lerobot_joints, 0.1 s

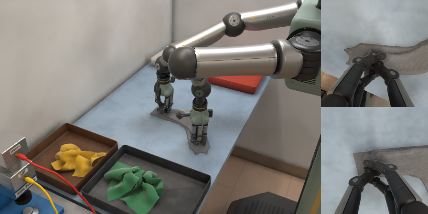R joints 84 -23 -143 30 -54 38 -21, 627 68 32, 0 -1 -100, -100 0 0, 0, tips 0 6 141, 23 -15 138, 0 17 152, -23 -16 138. L joints 93 37 -125 118 -59 -13 -70, 401 185 33, 0 0 -100, 53 -85 0, 0, tips 0 -8 141, 23 16 138, 0 -19 152, -23 16 138. Torso joints 780. Base. Camera 18 1227 933, 39 -73 -56, -88 -47 0
{"right_j1.pos": 84.5, "right_j2.pos": -23.2, "right_j3.pos": -142.7, "right_j4.pos": 30.3, "right_j5.pos": -53.9, "right_j6.pos": 37.9, "right_j7.pos": -21.4, "right_grip.pos": 0, "right_thumb_x.pos": 0.0, "right_thumb_y.pos": 5.9, "right_thumb_z.pos": 141.1, "right_index_x.pos": 23.0, "right_index_y.pos": -15.3, "right_index_z.pos": 137.7, "right_middle_x.pos": 0.0, "right_middle_y.pos": 17.5, "right_middle_z.pos": 151.9, "right_ring_x.pos": -23.0, "right_ring_y.pos": -16.1, "right_ring_z.pos": 137.9, "left_j1.pos": 92.7, "left_j2.pos": 36.5, "left_j3.pos": -124.8, "left_j4.pos": 118.3, "left_j5.pos": -59.4, "left_j6.pos": -13.0, "left_j7.pos": -70.2, "left_grip.pos": 0, "left_thumb_x.pos": 0.0, "left_thumb_y.pos": -7.8, "left_thumb_z.pos": 140.7, "left_index_x.pos": 23.0, "left_index_y.pos": 16.2, "left_index_z.pos": 137.7, "left_middle_x.pos": 0.0, "left_middle_y.pos": -19.0, "left_middle_z.pos": 151.7, "left_ring_x.pos": -23.0, "left_ring_y.pos": 15.7, "left_ring_z.pos": 138.1, "t1.pos": 779.9, "forward.pos": 0.0, "left.pos": 0.0, "turn_left.pos": 0.0}

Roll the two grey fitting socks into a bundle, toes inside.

{"right_j1.pos": 85.4, "right_j2.pos": -23.0, "right_j3.pos": -144.6, "right_j4.pos": 32.4, "right_j5.pos": -51.0, "right_j6.pos": 38.7, "right_j7.pos": -18.2, "right_grip.pos": 0, "right_thumb_x.pos": 0.0, "right_thumb_y.pos": 25.0, "right_thumb_z.pos": 125.0, "right_index_x.pos": 23.0, "right_index_y.pos": -14.8, "right_index_z.pos": 138.4, "right_middle_x.pos": 0.0, "right_middle_y.pos": -19.0, "right_middle_z.pos": 135.2, "right_ring_x.pos": -23.0, "right_ring_y.pos": -15.9, "right_ring_z.pos": 137.6, "left_j1.pos": 92.6, "left_j2.pos": 36.9, "left_j3.pos": -125.0, "left_j4.pos": 118.0, "left_j5.pos": -59.1, "left_j6.pos": -13.2, "left_j7.pos": -70.8, "left_grip.pos": 0, "left_thumb_x.pos": 0.0, "left_thumb_y.pos": -25.6, "left_thumb_z.pos": 125.2, "left_index_x.pos": 23.0, "left_index_y.pos": 15.8, "left_index_z.pos": 138.0, "left_middle_x.pos": 0.0, "left_middle_y.pos": 16.4, "left_middle_z.pos": 135.5, "left_ring_x.pos": -23.0, "left_ring_y.pos": 15.8, "left_ring_z.pos": 138.1, "t1.pos": 777.6, "forward.pos": 0.1, "left.pos": 0.1, "turn_left.pos": 0.0}
